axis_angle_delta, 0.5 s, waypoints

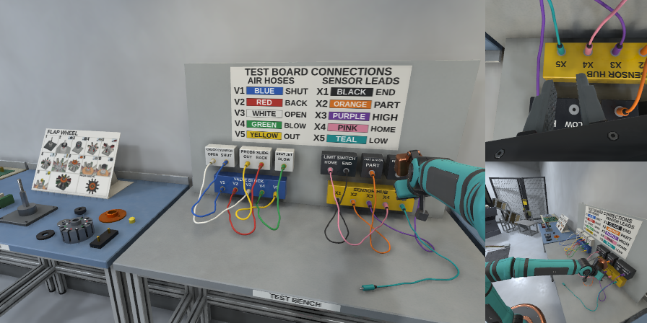R 755 -146 158, 76 -17 -62, 4 98 -21, 24. Base. Camera -131 248 563, 94 14 -33, 14 -99 -1

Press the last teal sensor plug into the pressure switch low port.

position: -9.7 2.5 0.6; rotation: 0.26 0.18 0.95 35.6
base: 0.0 0.0 0.0
